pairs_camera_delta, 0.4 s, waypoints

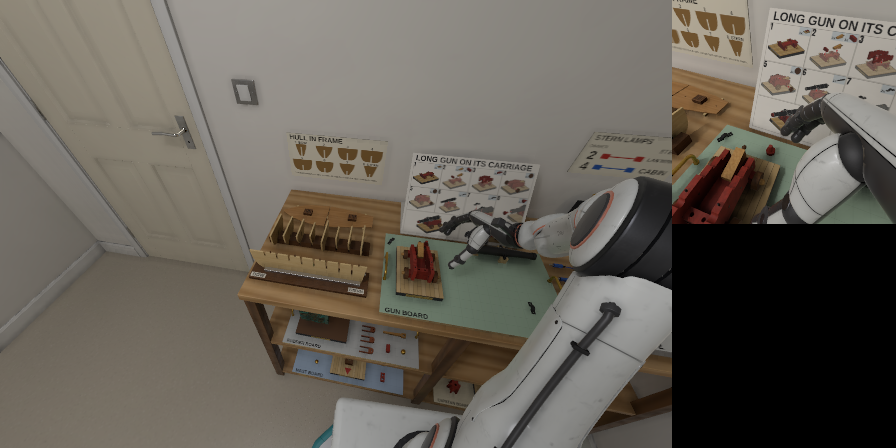R 361 68 860, -51 56 66, 14 -70 70, 120, tips 21 -4 177, 33 137 178, 9 138 178, -14 57 94, -30 56 85. Base. Camera 1538, 0 -72 -70

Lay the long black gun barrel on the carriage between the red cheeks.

position x=+102 y=-14 z=+23 rotation rx=-3.5 ry=+15.6 rz=-12.8 grip=-38 thumb thumb_x=+0 thumb_y=+21 thumb_z=+0 index index_x=+0 index_y=-19 index_z=+0 middle middle_x=+0 middle_y=-20 middle_z=+0 ring ring_x=+0 ring_y=+0 ring_z=+0 little little_x=+1 little_y=+0 little_z=+0 | base forward=+0 left=+0 turn_left=+0.0
